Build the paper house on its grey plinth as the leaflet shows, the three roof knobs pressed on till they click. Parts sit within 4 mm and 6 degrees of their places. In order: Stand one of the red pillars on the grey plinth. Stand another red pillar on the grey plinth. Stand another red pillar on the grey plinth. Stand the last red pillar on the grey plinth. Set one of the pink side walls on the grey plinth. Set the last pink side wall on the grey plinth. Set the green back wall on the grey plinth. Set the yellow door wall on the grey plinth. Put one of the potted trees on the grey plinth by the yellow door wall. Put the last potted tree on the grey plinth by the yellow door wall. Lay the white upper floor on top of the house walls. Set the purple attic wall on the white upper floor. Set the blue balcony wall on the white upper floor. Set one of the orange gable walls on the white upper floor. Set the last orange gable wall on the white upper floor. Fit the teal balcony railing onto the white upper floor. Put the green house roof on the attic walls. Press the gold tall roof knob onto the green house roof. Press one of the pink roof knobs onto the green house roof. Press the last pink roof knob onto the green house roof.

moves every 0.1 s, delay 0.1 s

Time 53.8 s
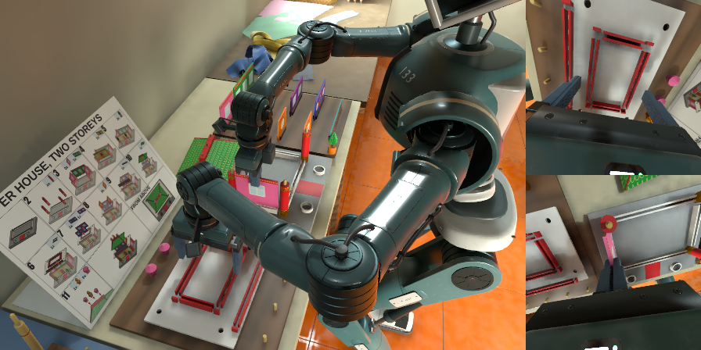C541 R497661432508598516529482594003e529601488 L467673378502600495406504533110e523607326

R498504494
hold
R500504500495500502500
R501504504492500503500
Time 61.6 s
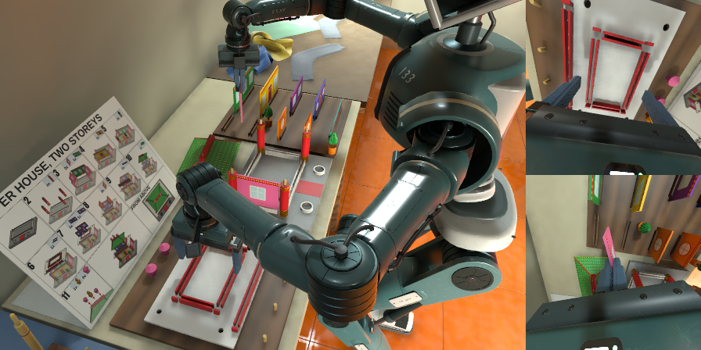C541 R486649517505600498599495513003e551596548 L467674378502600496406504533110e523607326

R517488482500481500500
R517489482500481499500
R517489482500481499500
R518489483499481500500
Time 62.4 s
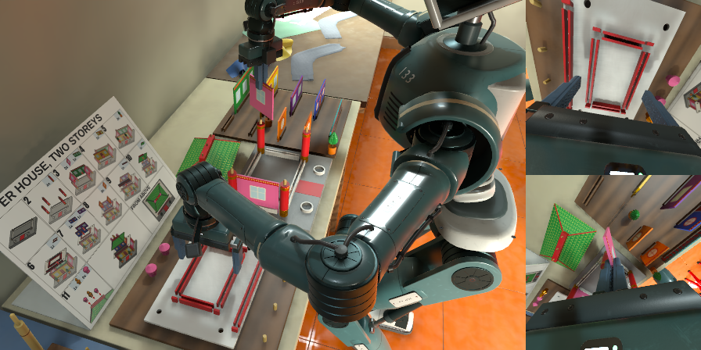C541 R501639504506600501577495564003e555592551 L467674378502600495406504533110e523607326

R518489483500481500500
R519491485500481500500
R519492485500481499500
R518494484500481499500
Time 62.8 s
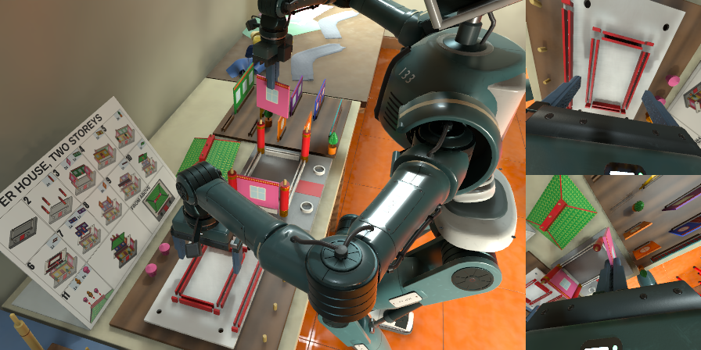C541 R509635498504600503556495583003e556589551 L467674378502600495406504533110e523608326

R516497483500482500500
R513501485500485500500
R510506489499488500500
R506517494499493499500
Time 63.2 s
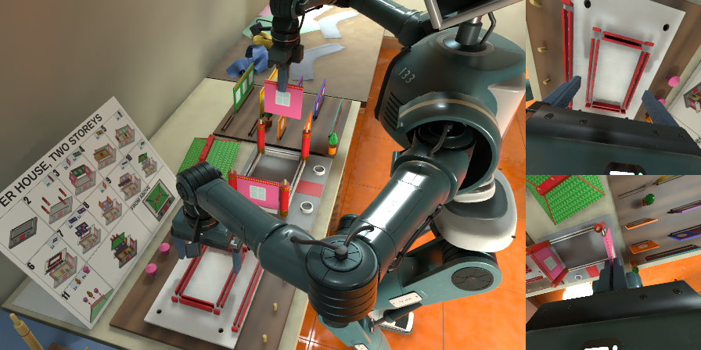C541 R514634492504600504534495594003e555589551 L467674378502600495406504533110e523608326

R503528498500497500500
R501538500
R501543500500500500500e499516502
R501536500e499513501
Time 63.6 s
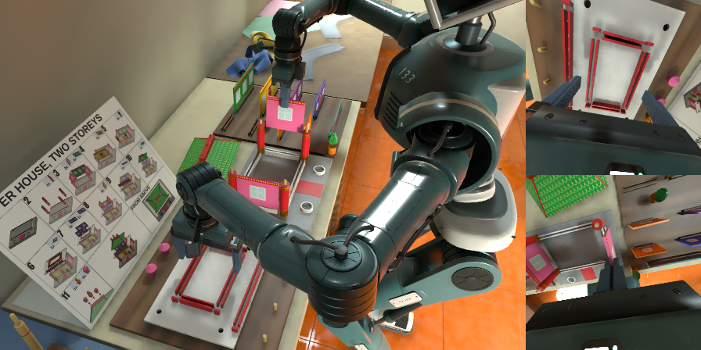C541 R516647491504600504530495595003e554594551 L467674378502600495406504533110e523608326

R501524500
R501514500
R500508500
R500505501
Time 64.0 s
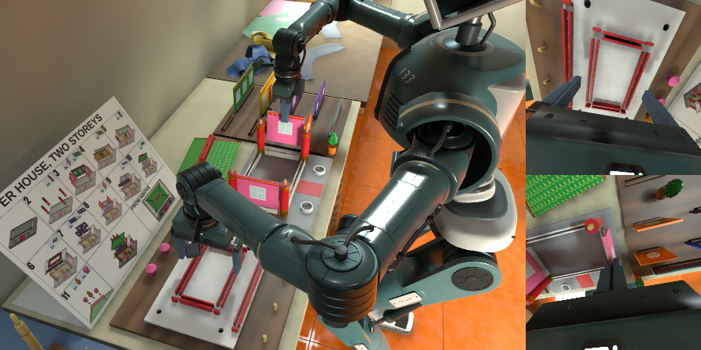C541 R516657491504600504530495595003e554599552 L467674378502600495406504533110e523608326

hold
R500501500
hold
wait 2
R499501498501500500500
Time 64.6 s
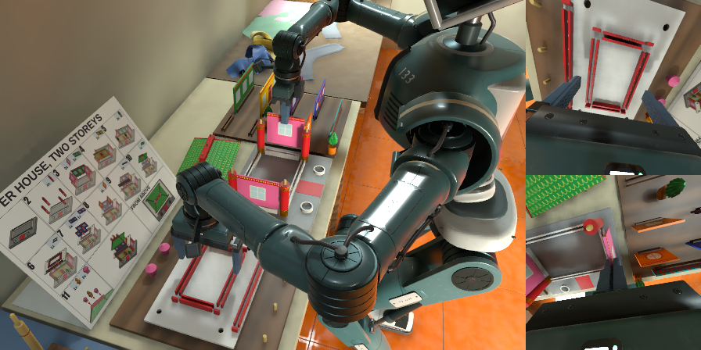C541 R516658491504600504530495595003e554599552 L467674378502600495406504533110e523608326

R497502495503500499500
R495504489506500498500
R494506485508500498500
R495505486507500498500
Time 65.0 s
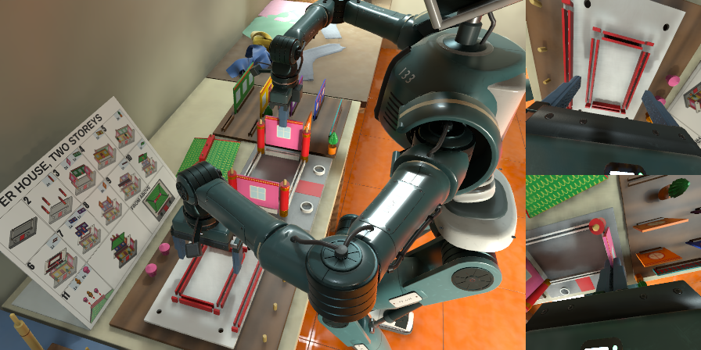C541 R515659488506599510530489595003e550599548 L467674378502600495406504533110e523608326

R497504491504500499500
R499504496
R500506499
R500505498
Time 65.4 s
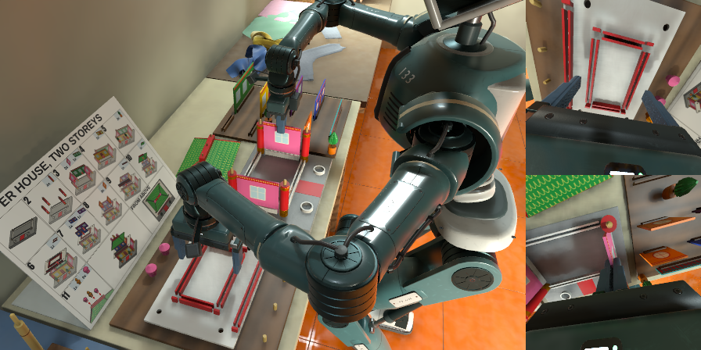C541 R513661485507599515530483594003e545599542 L467674378502600495406504533110e523608326

R499503496500500499500
R500503495
R500503495
R499502495
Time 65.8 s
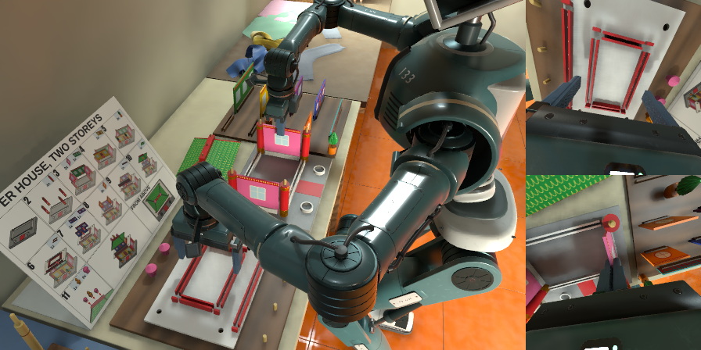C541 R513662484509598517530482594003e544600540 L467674378502600495406504533110e523608326

R499502495
R500503499494500502500
R501504503491500503500
R502506504490500503500
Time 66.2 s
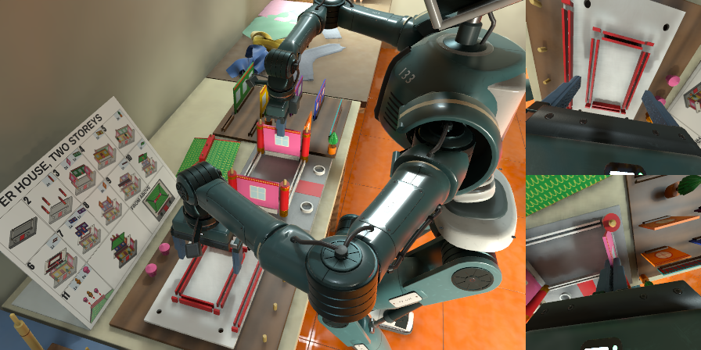C541 R513662484508599515530484594003e544600540 L467674378502600496406504533110e523608326

R502506503491500503500
R502505502493500502500
R501504501
hold
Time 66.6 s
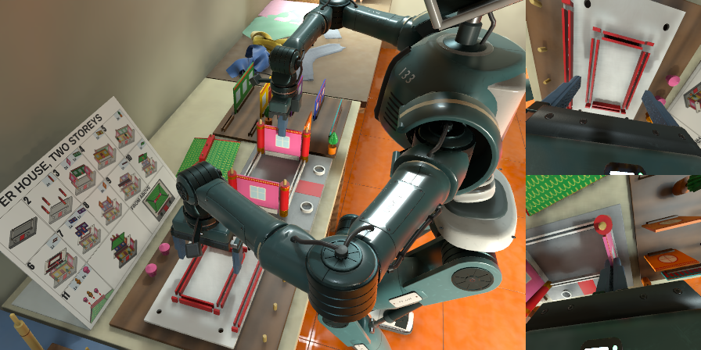C541 R514664486505600505530494595003e549603547 L467673378502600495406504533110e523608326

hold
R500501499499500501514
R500501499499500501506
hold
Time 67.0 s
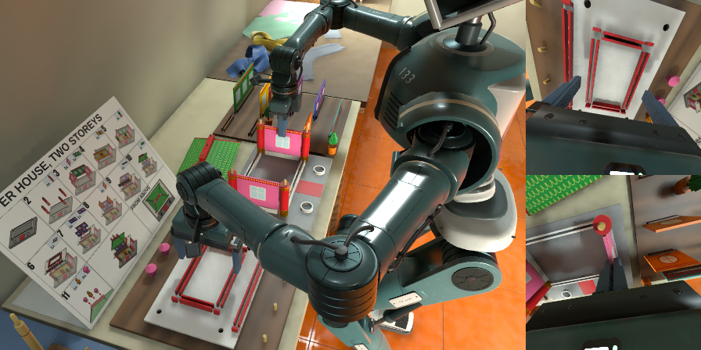C541 R514665486504600504530495595008e550603548 L467674378502600495406504533110e523608326

hold
hold
hold
R500499500500500500523
R500493501
